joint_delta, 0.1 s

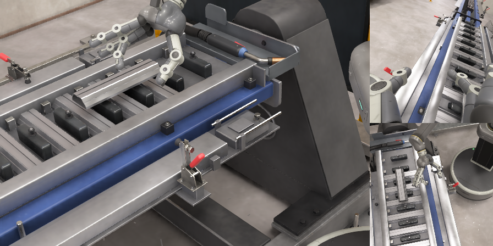R joints 41 44 4 97 37 76 -77, 630 -166 240, 41 68 -61, 90 -41 14, 89, tips 0 -62 176, 30 125 157, 0 51 178, -30 125 157. Torso joints 702. Camera 404 1099 943, 8 -82 -56, -100 -6 -6

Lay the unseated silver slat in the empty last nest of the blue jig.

R519521486471528469497489t500510500i500500500m500498500r500500500
